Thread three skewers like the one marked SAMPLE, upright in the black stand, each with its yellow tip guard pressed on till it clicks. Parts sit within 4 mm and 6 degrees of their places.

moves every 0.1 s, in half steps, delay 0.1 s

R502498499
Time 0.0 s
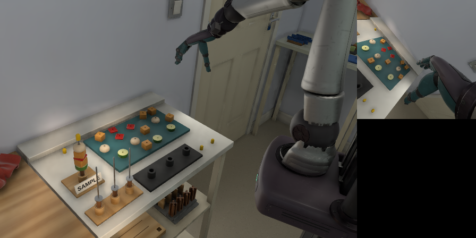C533 R524604505500600500409500541096t515488623i521606624m504606625r487607622l472604602e589516427

Rm500498500
Ri498500500m500481499r500489501l500498501
Ri496500500m500456485r500458494l502476507
Ri495500500m502446462r502437467l506446496
Rm502461457r503452448l507440467
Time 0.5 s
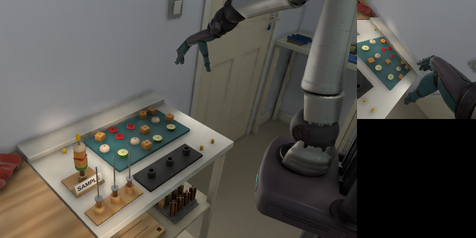C533 R524604505500600500409500541091t515488623i519605624m504581622r487588622l472596606e589516427

Ri498500500m502485471l505464455
Rm501496488l501491467
Rm500499494l500501486
Rt500501500i500499500m500500496r500500495l500501495
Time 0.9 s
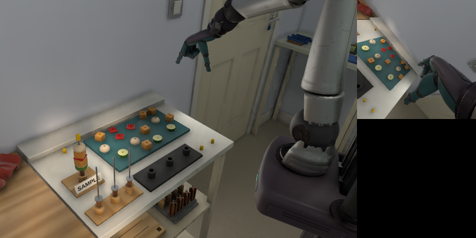C533 R524604505500600500409500541072t515488623i515605624m506544579r490540571l479538565e589516427

R499502496t500512501i500489501l500501497
R497506490498500501500t500515501i500487501
R491514479497500502500t500514501i500485501
R488520469495500504500t500513500i500486500
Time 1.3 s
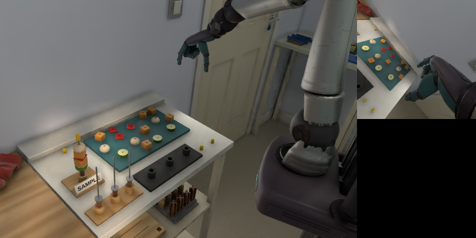C533 R523604505500600500409500541056t515499624i515595625m506544575r490540566l478539560e589516427

R482528458493500503500t500513500i500487500
R477534449493502503500t500513500i500488500
R473540440491502505500t500511500i500488500
R469542435491502505500t500509500i500489500
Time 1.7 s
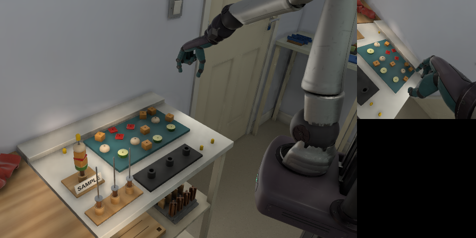C533 R520609498498600496409500541031t515515624i515578625m506544575r490540566l478539560e589516426

R468546431489500506500t500509500i500495500
R465548428488500504500t500503500i500496500
R464552423487502506500t500504500
R462554420487502506500t500503499i500496499m500500499
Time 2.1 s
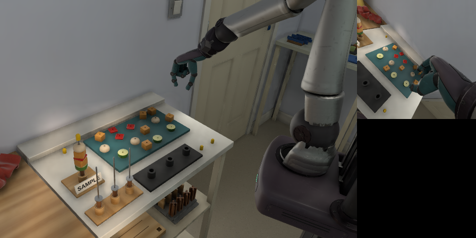C533 R514617487495599490409500542016t515525625i516568625m506544575r490540566l478539560e588516426

R462556418488502507500t501508498i501491498m500500497r500501498l501500498
R461556416488502507500t500501500i499500500m499500500r500501500l501500500
R461556416488502507500i499503501m500500501r500500501
R461556416488502507500t499497501l500500501
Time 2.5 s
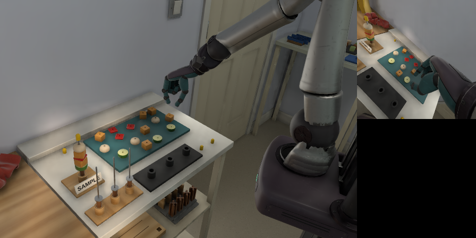C533 R506627470491598482410500543009t516529624i516564625m506543573r490540565l479539559e584517430

R461558416487500506500
R459558417485500507500
R459556417485502507500e457522545
R462554420488502507500e439522520
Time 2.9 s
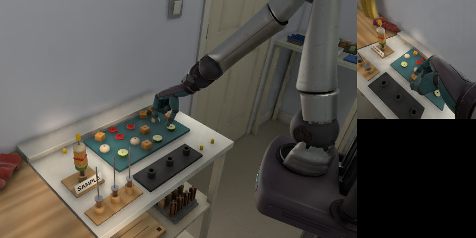C533 R499636457488596475410500543013t515527624i515566625m506544574r490540566l479539560e581519436

R465552421488502507500
R463550425489502506500
R465550428489502506500
R466548432489502506500
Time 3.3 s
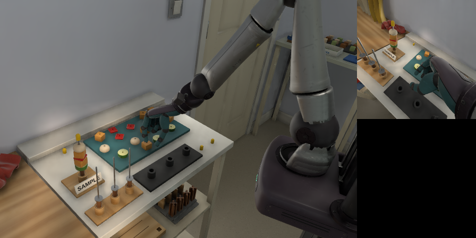C533 R492646443484593467410500544013t515527624i515566625m506544574r490540566l479539560e569523438

R469546435489502506500
R473540440489502506500
R475536446492502506500
R478530453494502505500
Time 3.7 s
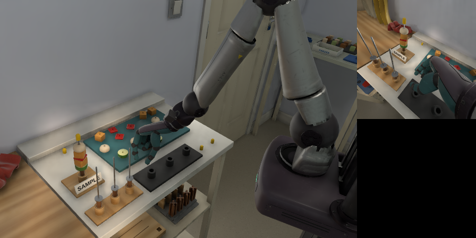C533 R486654432481590462411500545013t515527624i515566625m506544574r490540566l479539560e556528434

R484524464495502504500e463522489
R490516475
R494508487497500502500
hold
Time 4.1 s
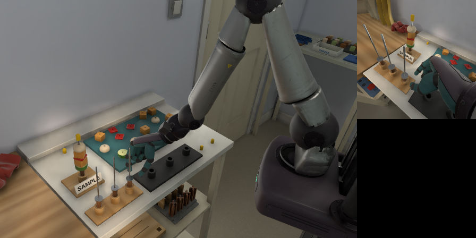C533 R483659425479589459411500546013t515527624i515566625m506544574r490540566l479539560e549531431

hold
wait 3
R503498500
R506498501
hold
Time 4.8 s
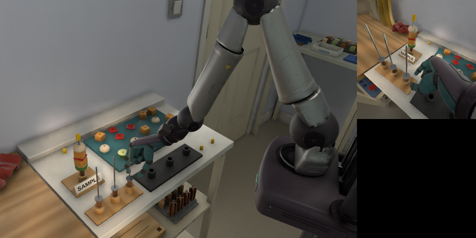C533 R482659424478588458411499545013t515527624i515566625m506544574r490540566l479539560e548532431

hold
hold
R497502493
R492508483
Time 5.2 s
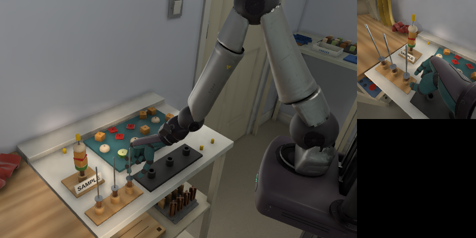C533 R483659424478588458411499545013t515527624i515566625m506544574r490540566l479539560e548532431

R487514474499500498500e475512472
R488516472e472512461
R488512476e476510460
R492508483e482508468
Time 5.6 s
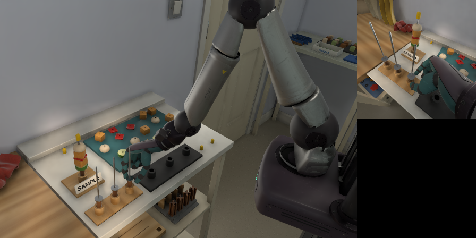C533 R480661419479588458411501545013t515527624i515566625m506544574r490540566l479539560e545534428

hold
R500502497
hold
Rt500506500i500495500
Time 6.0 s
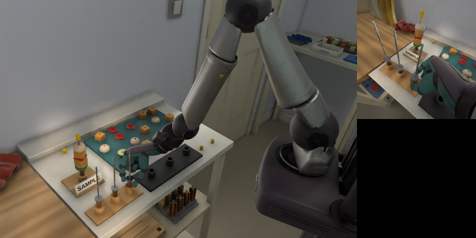C533 R479662418479588458411500545013t515527624i515566625m506544574r490540566l479539560e542535424

R503498500
Rt500505500i500494500
Rt500505500i501494500
Rt500505500i501494500
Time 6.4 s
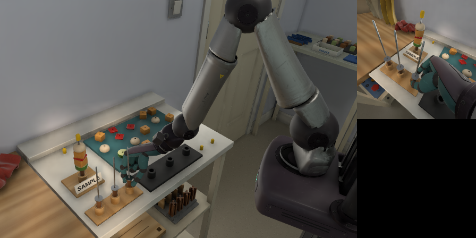C533 R479662418479588458411500545004t515533625i515560626m506544574r490540566l479539560e542535423

Rt500501499i500498499
Rt501505498i501494498m500500499r500500499l500500499
Rt501510496i502490496m500500497r500500497l500500497
Rt501512496i502489496
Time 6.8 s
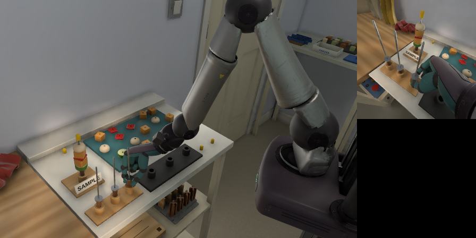C533 R479662418479588458411500545002t515534624i516558626m506544573r490540565l479539558e542535423

Rm500500497r500500497l501500497
Rm500500497r500500497
Rm500500497r500500497l501501498
Rm500500497r500500497l500501498
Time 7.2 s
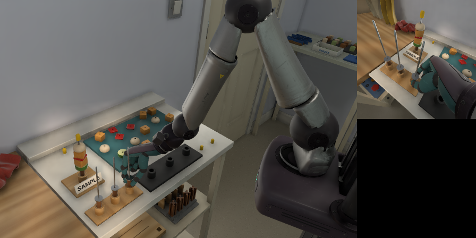C533 R479662418479588458411500545002t515534624i516558625m506544569r490540561l479540555e542535423

hold
Rm500500497r500501497l500500498
R503490500
R503482500t502511497m500500497l500501498
R501466502m500500497r499501498
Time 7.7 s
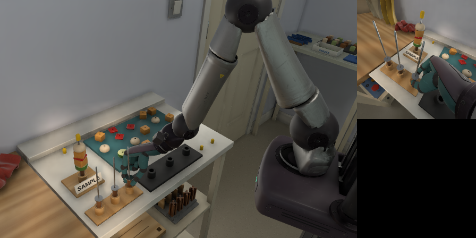C533 R479662418479588458411500545002t515534624i516558625m506544565r491541558l479540553e543534423

R501454502
R501444502
R507442505m500501499r500502499l500501499
R520454522500506500500
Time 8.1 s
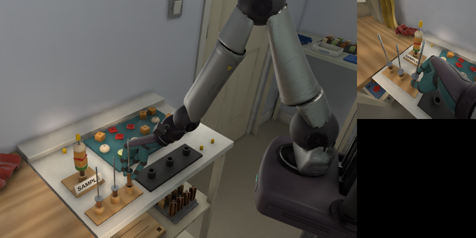C533 R479654418479588458411500545002t515534624i516558625m507544563r490542556l478541551e549530423

R538470541500512500500e544476511
R557490562500518500500e535484515
R567502574500520500500e526490520
R571512579500522500500e515496522
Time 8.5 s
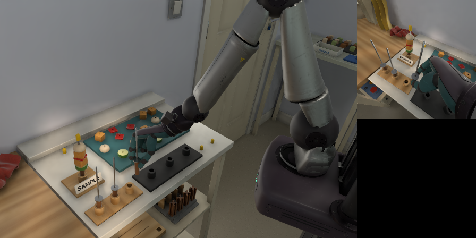C533 R486650425476588460415500552002t515534624i516558625m507545562r490543556l478542551e557525424

R567516574500520500500
R555516559500516500500
R541512542499512498500
R523506522
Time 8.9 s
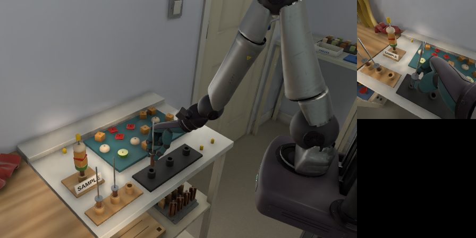C533 R496652437471588462421500561002t515534624i516558625m507545562r490543556l478542551e559525428

R512502511500504500500
hold
hold
hold
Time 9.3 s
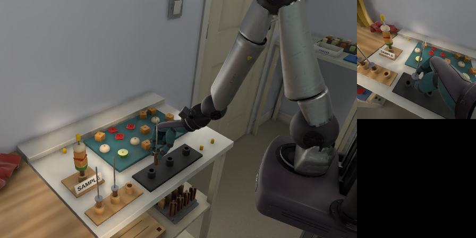C533 R498653439471588463422501563002t515534624i516558625m507545562r490543556l478542551e558525429

R497500493501500502500
R493500485502500503500
R488504479504500505500
R490508478504500505500
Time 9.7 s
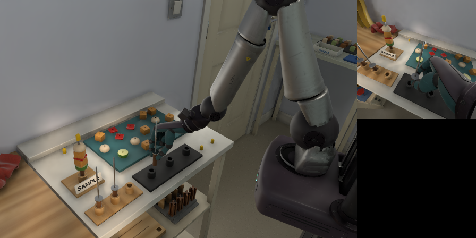C533 R497653438470588464422499563002t515534624i516558625m507545562r490543556l478542551e558525428

R493512485504500505500
R497516493
R500518497
R502520499
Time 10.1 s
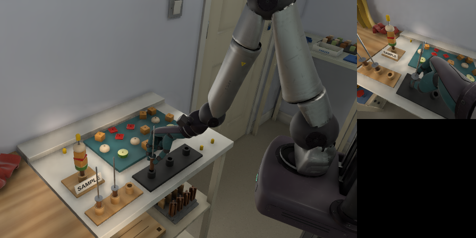C533 R495655435468588465422497563002t515534624i516558625m507545562r490543556l478542551e553527426

R503526500
R503532500
R501530502
R503522500
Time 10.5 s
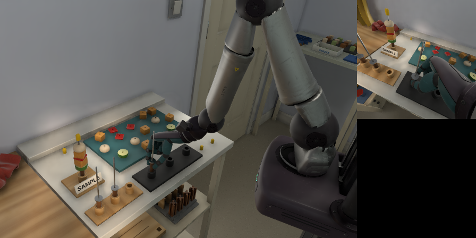C533 R495660435468588465422496563002t515534624i516558625m507545562r490543556l478542551e548531426

R503510500
hold
hold
hold
R503500500t501506498i500495498
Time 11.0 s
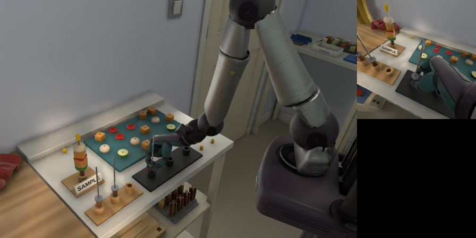C533 R495662435468588466422496563002t515534624i516558625m507545562r490543556l478542551e545533427

Rt500501500i500499500
Rt500498500i500502500
R504498502t500496500i500504500
R508494507t500493500i500507500m500500502r500499502l500499501
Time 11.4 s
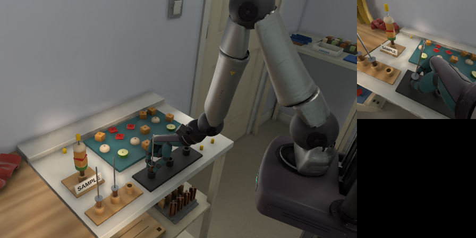C533 R495663435468588465422496563005t515532624i516560625m507545562r490543556l478542551e545533427

R511490514t500495500i499506500m500499507r500496503l501497503e516492513
R517484522m500499505r500499505l500499504e523486520
R520480528t500496500i500505500m500499507r500499504l500499503
R502482537503502498500t500489500i500511500m500500505r500501505l501499506
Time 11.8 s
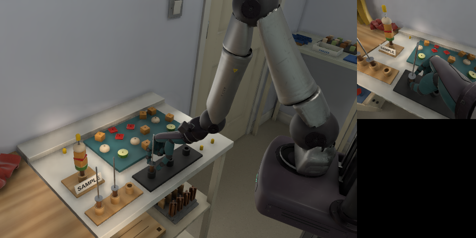C533 R497661438468588466422496563014t515527624i515567625m507544568r490541560l478540554e547532428

R475490543505504493500m500500505
R445496549507504492500r500500503
R426502552507506489500r500500502l500500501
R414506553508506488500e464522475
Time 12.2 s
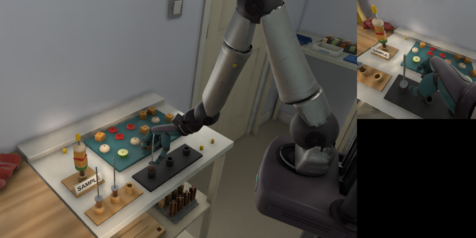C533 R492660445470590468423497564029t515517624i515577625m507544574r490541565l479539559e549531430

R409508550510506487500r500499501e451530458
R411508546511506488500e447534453
R417508541510506490500e450536463
R435506531508506494500e463530479
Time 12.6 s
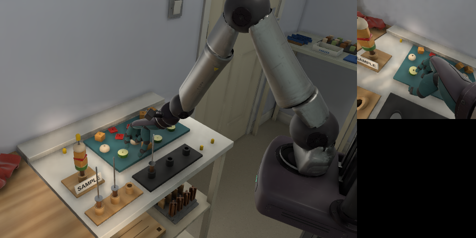C533 R477661454477594474426500567030t515516624i515578625m507544574r490540566l479539559e542535425

R456504522506504495500
R477502513
R492500506
hold
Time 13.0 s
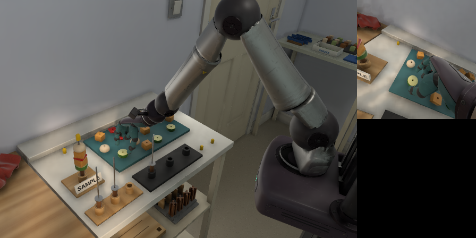C533 R469662458479595477427500568030t515516624i515578625m507544574r490540566l479539559e537539423

hold
R503506500
R501514502
R501524502
R501528502t500505500i500495500
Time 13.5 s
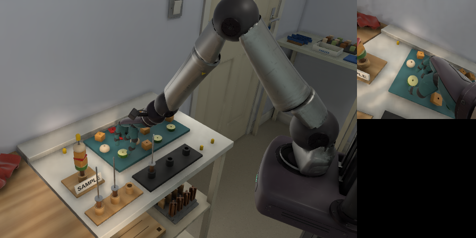C533 R469664458479595478427500568030t515516624i515578625m507544574r490540566l479539559e536540423

R503526500
R503518500t500505500i500495500
Rt500504500i500495500
Rt500504500i500495500
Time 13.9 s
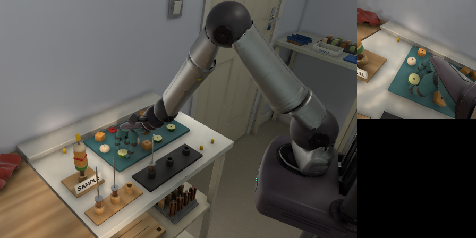C533 R469668458479595478427500568023t515521624i515573626m507544574r490540566l479539559e533544422

R501500502t500499500i500499500
Rt500504499i500495499
Rt500509498i501490498m500500497r500500497l500500498
Rt501513497i502487497l501500497
R503492500m500500497r500500497
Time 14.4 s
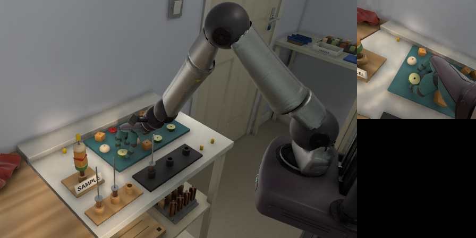C533 R469669458479595478427500568019t515523624i515569625m507544571r490540564l479539558e532544422

R503484500t501513498i502487497m500500497r500500497l501501497
R503472500i501487497m500500497r500500497
R504460499m500500497r500500497l500500498
R516446495t501513497m500500497r500500497l500500498
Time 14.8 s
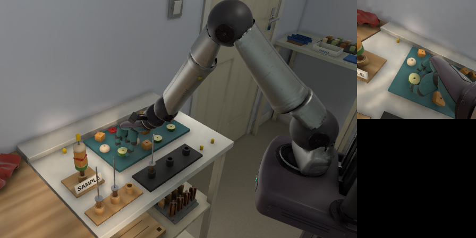C533 R469665458479595478427500568019t515523624i515569625m507544568r490540560l479540554e535541422

R531430488500498500500
R548418480m500500497r500501498l500501498e585430507
R560408473500496500500
R569404468498494501500
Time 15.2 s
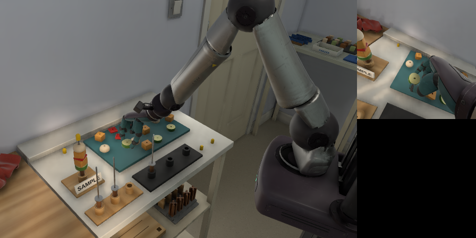C533 R474654455479595478427500568019t515523624i515569625m507544565r491540558l479540552e543533422

R571404464m500501499r499501499l500501499
R565414466500494500500
R555428469
R546440471499496498500r500502499
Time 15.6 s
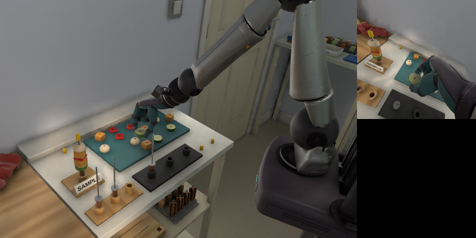C533 R485638450479595477425499566019t515523624i515569625m507545563r490541557l478541551e565521422

R540448473500496500500
R536452474500496500500
R533458471
R526464472
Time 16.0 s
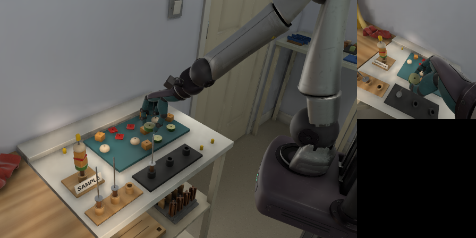C533 R492629445480595477423499564019t515523624i515569625m507545563r490543556l478541551e581516425

R522472473
R512482480
hold
R502498496
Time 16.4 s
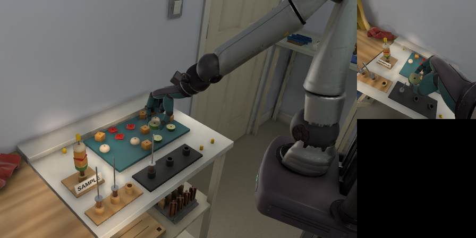C533 R495624441480595477423499564019t515523624i515569625m507545563r490543556l478541551e591515425

R502500499
R502500499500498500500
hold
hold
R502500490
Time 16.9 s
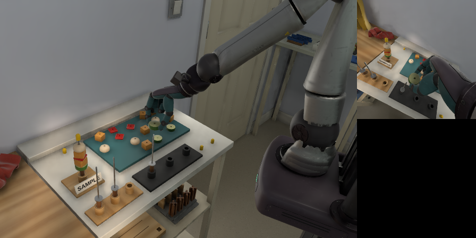C533 R495624440480595476423500563019t515523624i515569625m507545563r490543556l478541551e591515425

R502500480
R502502473
R500506474
R501510482
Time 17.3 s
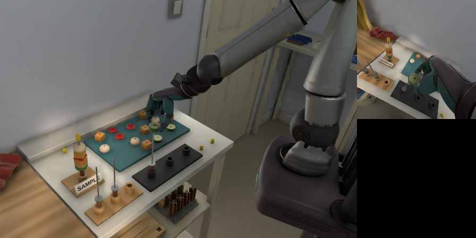C533 R495625438480595476422500563019t515523624i515569625m507545563r490543556l478541551e591515423

R500514490
R500518497e475502479
R502522499e469502471
R506528501500500497500e470502478
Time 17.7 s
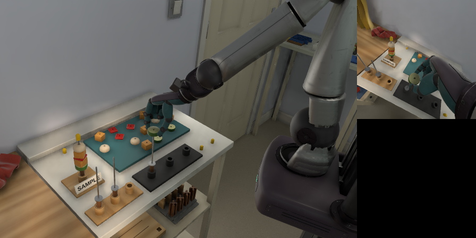C533 R495627435480595476422500563019t515523624i515569625m507545563r490543556l478541551e588515421

R508530501e474504506
R504528502500502500500
R501526502
R497526500
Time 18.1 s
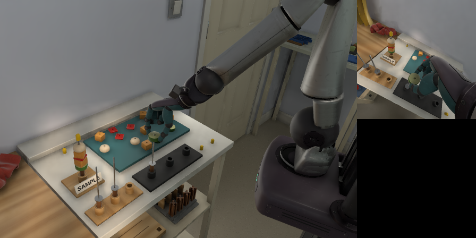C533 R496632435482596477423501563019t515523624i515569625m507545563r490543556l478541551e583515420

R497540500
R499564498
R502582499
R502584499500500503500
